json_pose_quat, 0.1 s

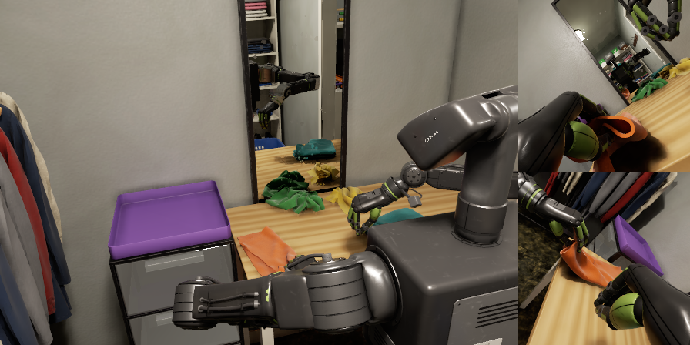R 499 -53 952, 13 14 -98, 25 95 17, 0, tips 14 43 123, 21 51 126, 4 49 124, -13 51 122, -28 53 109. L 455 138 879, 76 -1 -65, -65 1 -76, 1, tips 17 -40 123, 25 -56 126, 5 -56 125, -13 -50 122, -27 -52 109. Base. Camera -409 413 1580, 90 -18 -40, -22 -97 -6
{"right": {"position": [0.499, -0.053, 0.952], "rotation": [0.056, 0.133, 0.986, 0.080], "gripper": 0.000, "thumb": [0.014, 0.043, 0.123], "index": [0.021, 0.051, 0.126], "middle": [0.004, 0.049, 0.124], "ring": [-0.013, 0.051, 0.122], "little": [-0.028, 0.053, 0.109]}, "left": {"position": [0.455, 0.138, 0.879], "rotation": [0.294, -0.637, 0.648, -0.296], "gripper": 0.001, "thumb": [0.017, -0.040, 0.123], "index": [0.025, -0.056, 0.126], "middle": [0.005, -0.056, 0.125], "ring": [-0.013, -0.050, 0.122], "little": [-0.027, -0.052, 0.109]}, "base": [0.000, 0.000, 0.000]}

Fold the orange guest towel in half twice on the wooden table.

{"right": {"thumb": [0.016, 0.058, 0.117], "index": [0.020, 0.041, 0.122], "middle": [0.004, 0.046, 0.123], "ring": [-0.013, 0.050, 0.122]}, "left": {"position": [0.460, 0.137, 0.916], "rotation": [0.268, -0.652, 0.656, -0.268], "gripper": 0.000, "thumb": [0.020, -0.070, 0.107], "index": [0.020, -0.037, 0.117], "middle": [0.005, -0.046, 0.120]}}
